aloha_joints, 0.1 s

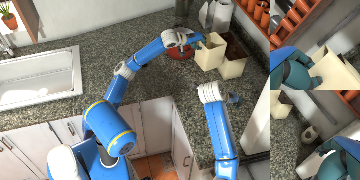R joints 111 52 -50 86 -97 108 -123, 544 -80 317, 0 0 -100, 100 0 0, 96, tips 15 -12 123, 21 106 124, 4 106 125. L joints 77 65 -27 83 57 -74 26, 717 315 278, 46 -1 -89, -89 1 -46, 0, tips 16 -43 122, 21 -55 124, 5 -56 124. Torso joints 455. Base. Camera 33 -492 1188, 21 61 -77, 90 -44 -10
[1.336, 1.126, -0.468, 1.443, 0.991, -1.294, 0.455, 0.00, 0.016, -0.043, 0.122, 0.021, -0.055, 0.124, 0.005, -0.056, 0.124, 1.938, 0.902, -0.876, 1.509, -1.701, 1.888, -2.145, 1.00, 0.015, -0.012, 0.123, 0.021, 0.106, 0.124, 0.004, 0.106, 0.125, 0.455, 0.000, 0.000, 0.000]

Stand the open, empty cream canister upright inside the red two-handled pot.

[1.322, 1.174, -0.454, 1.385, 0.943, -1.282, 0.463, 0.00, 0.018, -0.062, 0.112, 0.020, -0.040, 0.116, 0.005, -0.048, 0.119, 1.939, 0.902, -0.876, 1.510, -1.701, 1.889, -2.144, 1.00, 0.015, -0.012, 0.123, 0.021, 0.106, 0.124, 0.004, 0.106, 0.125, 0.456, 0.000, 0.000, 0.000]
